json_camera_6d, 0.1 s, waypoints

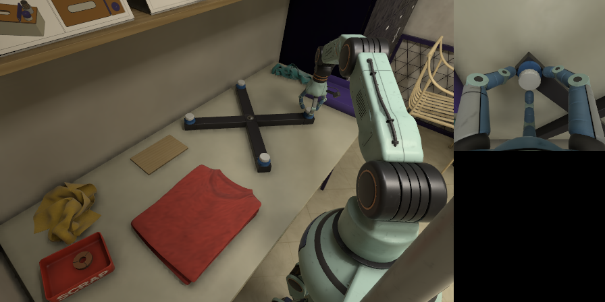R 383 -192 1204, -4 72 70, -94 21 -27, 52, tips 0 -34 147, 29 17 146, -30 17 147. Base. Camera 761, 4 -71 -70
{"arm": {"position": [0.383, -0.192, 1.204], "rotation": [0.340, 0.665, -0.665, -0.940, 0.213, -0.267], "gripper": 0.052, "thumb": [0.000, -0.034, 0.147], "index": [0.029, 0.017, 0.146], "middle": [-0.030, 0.017, 0.147]}, "base": [0.000, 0.000, 0.000]}

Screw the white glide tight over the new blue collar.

{"arm": {"position": [0.383, -0.192, 1.203], "rotation": [0.741, 0.492, -0.457, -0.670, 0.499, -0.550], "gripper": 0.046, "thumb": [0.000, -0.029, 0.147], "index": [0.025, 0.015, 0.146], "middle": [-0.025, 0.014, 0.147]}, "base": [0.000, 0.000, 0.000]}
